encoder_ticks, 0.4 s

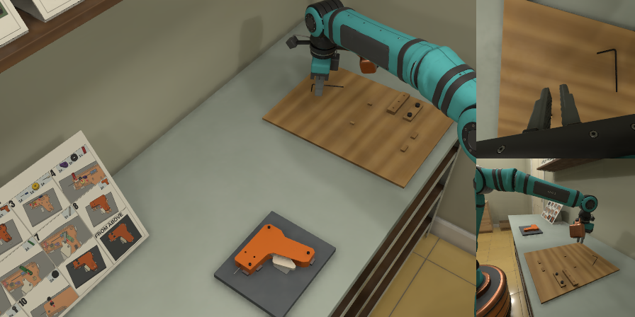R joints 5 18 84 0 78 128, 834 -60 91, -1 1 -100, 73 -68 -1, 14. Camera -66 717 1060, 60 -34 -73, -53 -85 -4
2100,2254,3005,2051,2935,3507,14

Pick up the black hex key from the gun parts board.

2147,2362,2865,2049,2959,3455,14
